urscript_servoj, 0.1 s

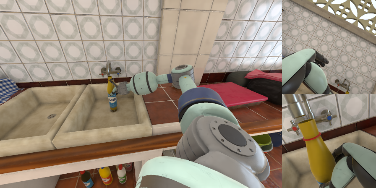R joints 99 70 -118 96 26 -47 150, 661 -491 873, 70 25 -67, 33 -94 0, 52, tips 15 13 124, 21 81 126, 4 80 125, -13 75 122. L joints 50 18 -5 108 -99 67 -138, 551 79 1180, -9 -96 -25, -89 19 -42, 96, tips 15 12 123, 21 -106 124, 4 -106 125, -13 -107 122. Torso joints 305. Camera 101 -74 1273, 49 -70 -52, -81 -58 1
servoj([1.7287, 1.2210, -2.0537, 1.6810, 0.4612, -0.8279, 2.6177]) # right
rq_move(116) # right
set_thumb([0.015, 0.013, 0.124]) # right
set_index([0.021, 0.081, 0.126]) # right
set_middle([0.004, 0.080, 0.125]) # right
set_ring([-0.013, 0.075, 0.122]) # right
servoj([0.8711, 0.3165, -0.0792, 1.8816, -1.7310, 1.1730, -2.4032]) # left
rq_move(0) # left
set_thumb([0.015, 0.012, 0.123]) # left
set_index([0.021, -0.106, 0.124]) # left
set_middle([0.004, -0.106, 0.125]) # left
set_ring([-0.013, -0.107, 0.122]) # left
set_torso([0.305])

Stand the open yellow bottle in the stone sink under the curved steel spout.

servoj([1.7106, 1.2116, -2.0479, 1.6723, 0.4453, -0.8256, 2.6354]) # right
rq_move(155) # right
set_thumb([0.017, 0.034, 0.121]) # right
set_index([0.020, 0.069, 0.124]) # right
set_middle([0.004, 0.072, 0.124]) # right
set_ring([-0.013, 0.073, 0.121]) # right
servoj([0.8704, 0.3173, -0.0781, 1.8838, -1.7300, 1.1732, -2.4023]) # left
